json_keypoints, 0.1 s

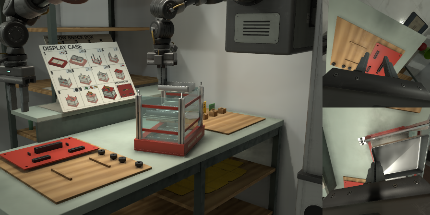R 552 -89 222, 0 0 -100, -95 -30 0, 2. L 633 482 216, 0 0 -100, 99 11 0, 40. Base. Camera -358 1064 454, 61 -76 -22, -78 -62 0
{"right": {"points": [552.0, -88.9, 341.5, 562.1, -85.5, 221.5, 540.9, -92.1, 221.6]}, "left": {"points": [633.0, 482.5, 335.7, 662.9, 485.6, 215.7, 603.1, 478.9, 215.7]}, "base": [0.0, 0.0, 0.000]}

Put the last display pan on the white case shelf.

{"right": {"points": [552.2, -90.1, 337.3, 561.2, -87.0, 217.3, 541.9, -93.1, 217.4]}, "left": {"points": [632.9, 482.3, 335.9, 662.8, 485.4, 215.9, 603.0, 478.7, 215.9]}}
